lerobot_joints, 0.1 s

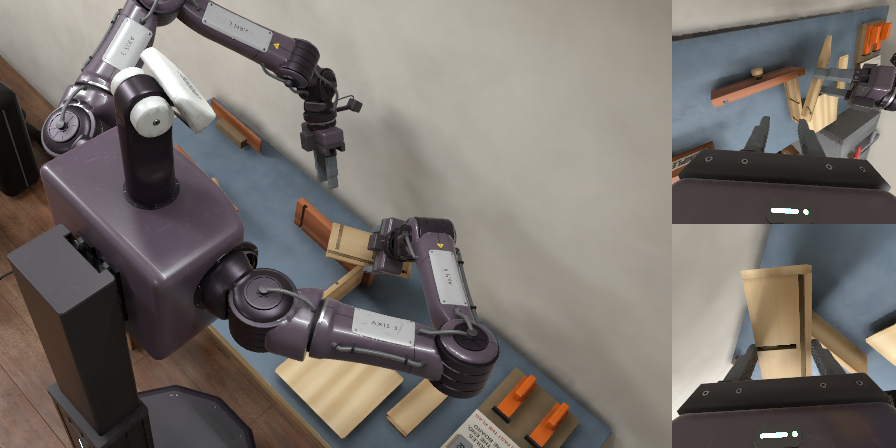R joints 92 61 -107 110 -45 8 10, 494 -152 153, 19 50 -85, -74 -50 -46, 74. L joints 119 24 -128 92 -34 43 -27, 502 8 241, -18 -47 -86, -29 -81 50, 40. Torso joints 818. Base. Camera -322 -585 1367, 52 35 -78, 68 -72 13
{"right_j1.pos": 92.2, "right_j2.pos": 61.4, "right_j3.pos": -106.9, "right_j4.pos": 109.7, "right_j5.pos": -45.4, "right_j6.pos": 7.8, "right_j7.pos": 10.3, "right_grip.pos": 68, "left_j1.pos": 118.5, "left_j2.pos": 23.8, "left_j3.pos": -128.1, "left_j4.pos": 92.4, "left_j5.pos": -34.0, "left_j6.pos": 43.1, "left_j7.pos": -27.5, "left_grip.pos": 37, "t1.pos": 817.6, "forward.pos": 0.0, "left.pos": 0.0, "turn_left.pos": 0.0}

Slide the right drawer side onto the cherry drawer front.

{"right_j1.pos": 89.3, "right_j2.pos": 65.0, "right_j3.pos": -107.3, "right_j4.pos": 118.3, "right_j5.pos": -32.8, "right_j6.pos": 5.6, "right_j7.pos": -0.2, "right_grip.pos": 59, "left_j1.pos": 118.1, "left_j2.pos": 23.8, "left_j3.pos": -128.3, "left_j4.pos": 92.4, "left_j5.pos": -33.7, "left_j6.pos": 42.7, "left_j7.pos": -27.5, "left_grip.pos": 37, "t1.pos": 821.6, "forward.pos": 0.1, "left.pos": 0.0, "turn_left.pos": 0.0}
